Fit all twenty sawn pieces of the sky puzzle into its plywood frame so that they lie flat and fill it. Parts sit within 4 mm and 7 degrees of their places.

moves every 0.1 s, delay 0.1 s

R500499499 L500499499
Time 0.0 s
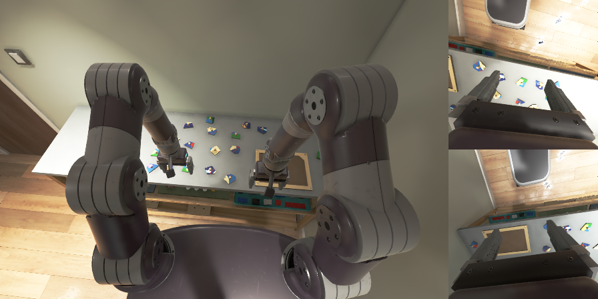C556 R536668326500600500400500506094e540545302 L454679348500600500400500506094e454557322

B501500498
B502500491
B503501482
B505501472
B508501464
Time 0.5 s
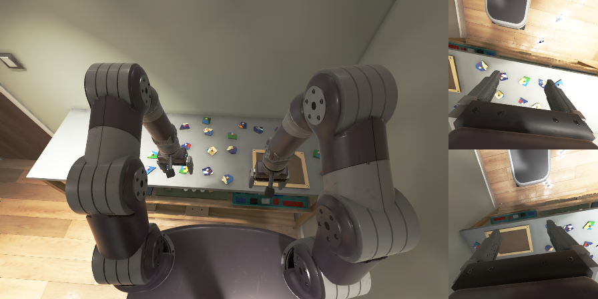C556 R536668327500600500400500506094e540545303 L453679348500600500400500506094e453557321

B510501456
B511501448
B512501441
B513501434
B514501430
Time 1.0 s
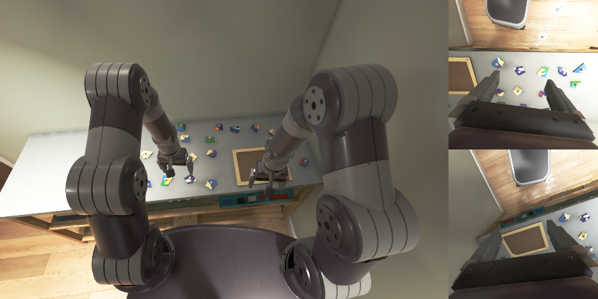C556 R536668326500600500400500506094e540545302 L454679348500600500400500506094e454557322

B515501426
B516501421
B517501419
B517502419
B517502419
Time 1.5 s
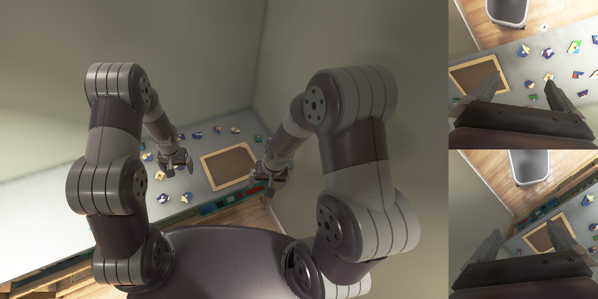C556 R536668326500600500400500506094e540545302 L453679348500600500400500506094e454557322

B517501419
B516501422
B515501424
B515501428
B514501433
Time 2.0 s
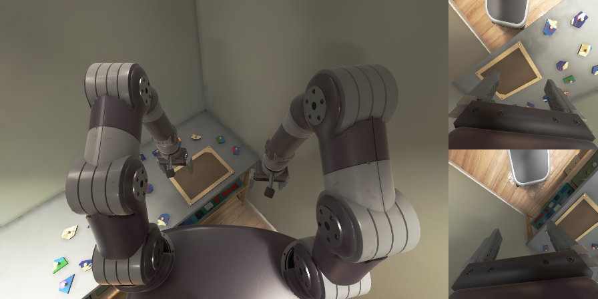C556 R536668326500600500400500506094e540545302 L453679348500600500400500506094e454557322

B512501439
B511501447
B510501453
B508501461
B506501470
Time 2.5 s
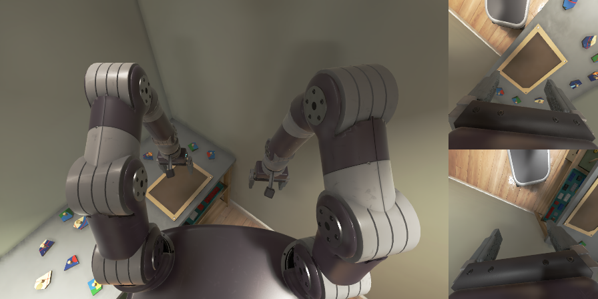C556 R536668326500600500400500506094e540545302 L453679347500600500400500506094e453557321

B504501479
B502500489
hold
hold
hold
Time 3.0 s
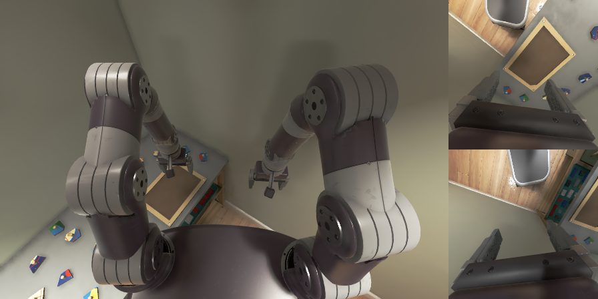C556 R536668326500600500400500506094e540545302 L453679348500600500400500506094e454557322

hold
hold
R500503499e500504500 L500503499e500504500
R500509499e500510500 L500509499e500510500
R500516499e500517500 L500516499e500517500
R500522499e500522502 L500521499e500522501
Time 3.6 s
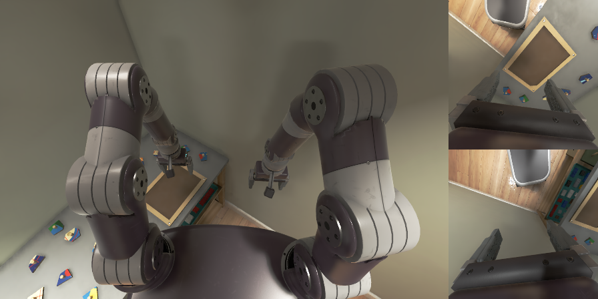C556 R535668326500600500400500506094e540546302 L453679348500600500400500506094e454558322

R500527499e499526505 L500526499e500526503
R501526499e500525504 L501526499e500526503
R501521499e500522500 L501521499e500522501
R500519498e500520499 L500519499e500520499
R500520498e500521500 L500520499e500521500
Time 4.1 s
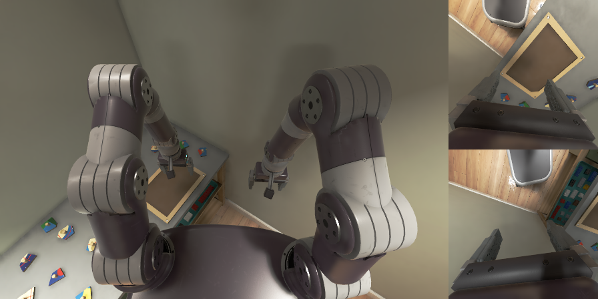C556 R536670326500600500400500506094e540547303 L454681347500600500400500506094e454559323

R500521499e500522500 L500520499e500522500
R500521500e500522500 L500521499e500522500
R500520499e500521500 L500520499e500521500
R500518499e500519499 L500518499e500520500
R500514498e501516496 L500514499e500516497
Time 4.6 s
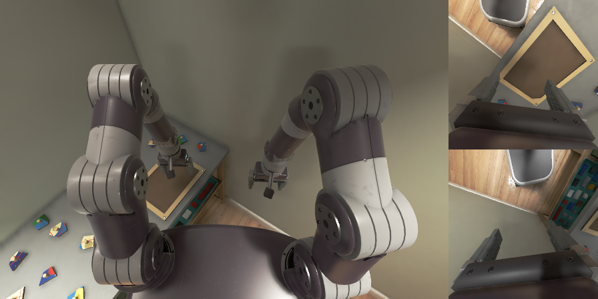C556 R535670326500600500400500506094e540547303 L453681348500600500400500506094e454559323

R501507499e501509495 L500507499e500509497
L501501499
R500499499
R500500499
hold
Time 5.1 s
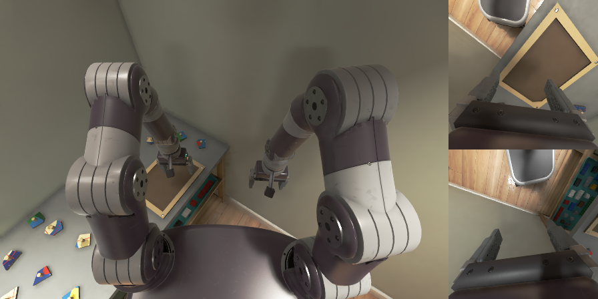C556 R536668326500600500400500506094e540545302 L454679348500600500400500506094e454557322

L500500499500500500488
L498500499
L495500500500499500483
L485501503500497500500
L471503506500495500488
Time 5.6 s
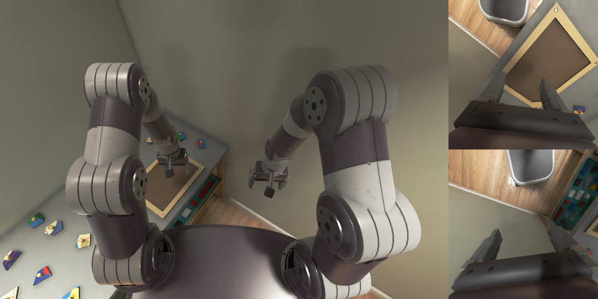C556 R536668326500600500400500506094e540545302 L452679348500600500400500505070e453557322

L456506509500493500500
L444509511501491500500
L437510512501489501500
L434510513500489501500
L433510513500489501500
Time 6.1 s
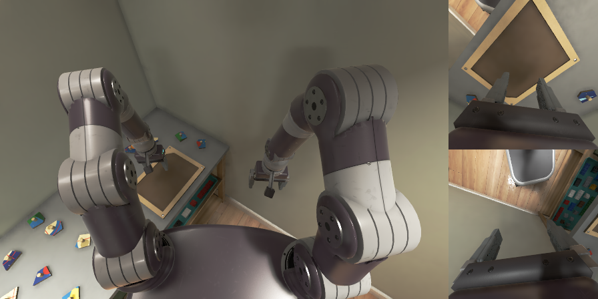C556 R536668326500600500400500506094e540545302 L425684354501600500401501489058e432565325

L432510513500488501500
L432510513501488502500
L433511513501489502500
L438510512500490502500
L444508511500491501500
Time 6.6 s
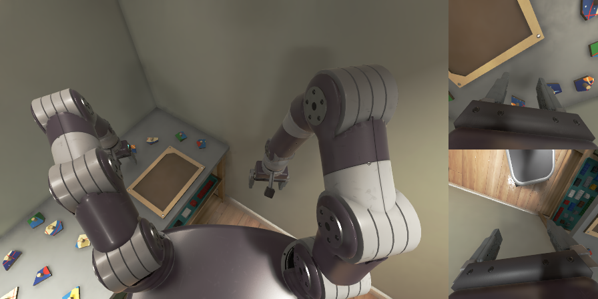C556 R536668326500600500400500506094e541545302 L389690361501600500405501468058e412581325

L455509509501492501500
L467510506501494502500
L480509503501496502500
L490507502
L497504501
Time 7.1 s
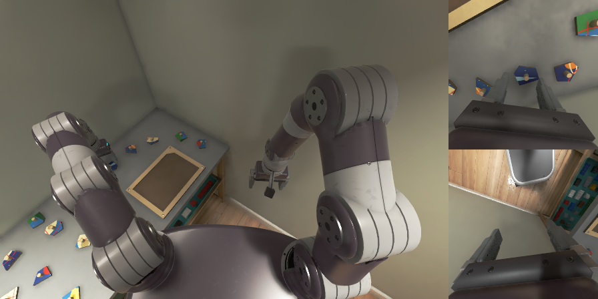C556 R536668326500600500400500506094e541545302 L370695365501600500409501458058e404594324

hold
hold
hold
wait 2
L501498499
L502497499
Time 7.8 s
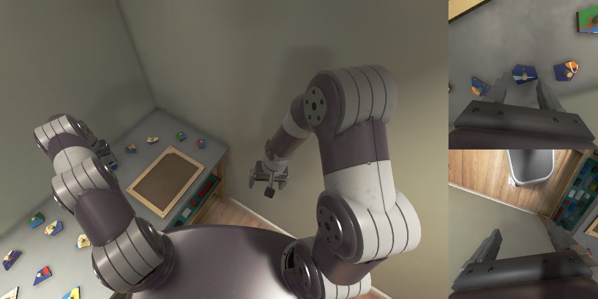C556 R536668326500600500400500506094e541545302 L369696365500600500409500458058e404595324

hold
hold
L501499499500500500493
L500501499
L500502499500500500486
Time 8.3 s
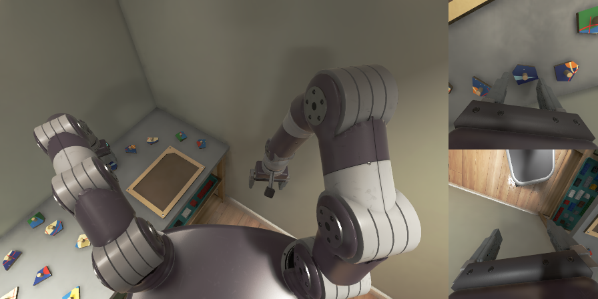C556 R536668326500600500400500506094e541545302 L370696365500600500409500458051e404595324

L500504499
L500504498500500500492
L500504498
L501504499500500500493
L501504499
